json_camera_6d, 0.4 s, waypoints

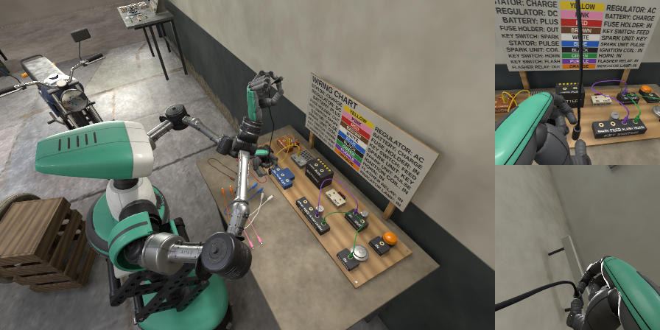R 93 -246 723, 82 -51 -25, -57 -79 -24, 1, tips 18 35 106, 19 57 108, 6 45 63, -10 42 56, -22 42 51. L 95 33 1049, 49 85 19, -79 52 -31, 14, tips 17 -26 107, 17 -67 108, 6 -43 74, -10 -40 66, -21 -39 60. Base. Camera 984, -8 -69 -72
{"right": {"position": [0.093, -0.246, 0.723], "rotation": [0.073, -0.338, 0.938, -0.567, -0.788, -0.239], "gripper": 0.001, "thumb": [0.018, 0.035, 0.106], "index": [0.019, 0.057, 0.108], "middle": [0.006, 0.045, 0.063], "ring": [-0.010, 0.042, 0.056], "little": [-0.022, 0.042, 0.051]}, "left": {"position": [0.095, 0.033, 1.049], "rotation": [0.365, 0.000, -0.931, -0.793, 0.524, -0.310], "gripper": 0.014, "thumb": [0.017, -0.026, 0.107], "index": [0.017, -0.067, 0.108], "middle": [0.006, -0.043, 0.074], "ring": [-0.010, -0.040, 0.066], "little": [-0.021, -0.039, 0.060]}, "base": [0.000, 0.000, 0.000]}

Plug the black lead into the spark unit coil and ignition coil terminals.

{"right": {"position": [0.093, -0.246, 0.723], "rotation": [0.073, -0.337, 0.939, -0.567, -0.788, -0.239], "gripper": 0.000, "thumb": [0.020, 0.052, 0.096], "index": [0.022, 0.040, 0.096], "middle": [0.006, 0.045, 0.063], "ring": [-0.010, 0.043, 0.056], "little": [-0.022, 0.042, 0.051]}, "left": {"position": [0.095, 0.033, 1.049], "rotation": [0.365, 0.000, -0.931, -0.793, 0.524, -0.310], "gripper": 0.005, "thumb": [0.018, -0.031, 0.107], "index": [0.018, -0.058, 0.108], "middle": [0.006, -0.043, 0.074], "ring": [-0.010, -0.040, 0.065], "little": [-0.021, -0.039, 0.059]}, "base": [0.000, 0.000, 0.000]}
